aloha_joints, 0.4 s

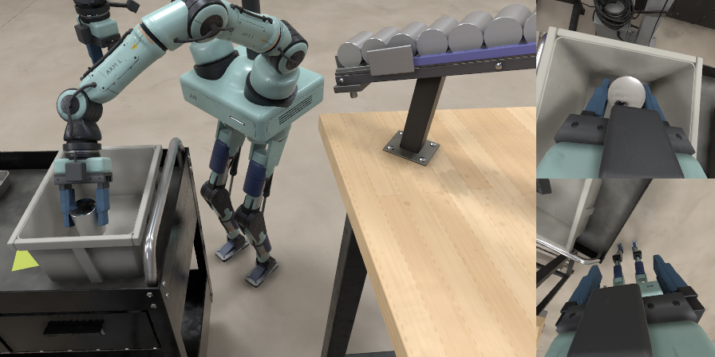R joints -33 20 -2 96 -20 72 37, 362 -35 1060, 0 0 -100, 0 -100 0, 94. L joints -9 50 0 75 -73 51 98, 603 215 908, 43 46 -78, 72 -69 0, 55. Torso joints 335. Camera 752 856 1493, -55 -52 -66, -69 73 0
[-0.152, 0.867, -0.007, 1.310, -1.275, 0.894, 1.708, 0.58, -0.569, 0.351, -0.042, 1.669, -0.345, 1.252, 0.646, 1.00, 0.335]

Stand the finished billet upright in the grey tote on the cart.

[-0.135, 0.991, -0.060, 1.313, -1.364, 0.798, 1.854, 0.48, -0.570, 0.350, -0.042, 1.669, -0.345, 1.254, 0.646, 1.00, 0.335]
